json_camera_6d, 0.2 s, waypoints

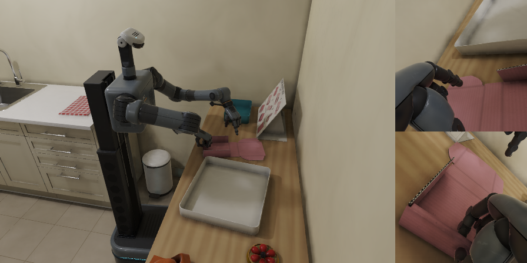R 42 95 1687, -2 85 53, 100 5 -4, 2, tips 17 30 108, 24 51 108, 6 46 67, -13 41 58. L 209 -16 1681, 6 87 48, -55 -37 75, 71, tips 17 13 122, 29 -105 124, 6 -44 75, -13 -41 67. Base. Camera 1851, -3 -85 -53
{"right": {"position": [0.042, 0.095, 1.687], "rotation": [0.058, -0.527, 0.848, 0.998, 0.047, -0.039], "gripper": 0.002, "thumb": [0.017, 0.030, 0.108], "index": [0.024, 0.051, 0.108], "middle": [0.006, 0.046, 0.067], "ring": [-0.013, 0.041, 0.058]}, "left": {"position": [0.209, -0.016, 1.681], "rotation": [-0.833, 0.313, -0.457, -0.550, -0.372, 0.748], "gripper": 0.071, "thumb": [0.017, 0.013, 0.122], "index": [0.029, -0.105, 0.124], "middle": [0.006, -0.044, 0.075], "ring": [-0.013, -0.041, 0.067]}, "base": [0.000, 0.000, 0.000]}

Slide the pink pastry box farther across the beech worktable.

{"right": {"position": [0.044, 0.097, 1.687], "rotation": [0.102, -0.526, 0.844, 0.995, 0.070, -0.076], "gripper": 0.000, "thumb": [0.021, 0.050, 0.098], "index": [0.023, 0.034, 0.095], "middle": [0.006, 0.046, 0.065], "ring": [-0.013, 0.041, 0.057]}, "left": {"position": [0.209, -0.016, 1.681], "rotation": [-0.833, 0.313, -0.457, -0.550, -0.372, 0.748], "gripper": 0.071, "thumb": [0.017, 0.013, 0.122], "index": [0.029, -0.105, 0.124], "middle": [0.006, -0.044, 0.075], "ring": [-0.013, -0.041, 0.067]}, "base": [0.000, 0.000, -0.001]}
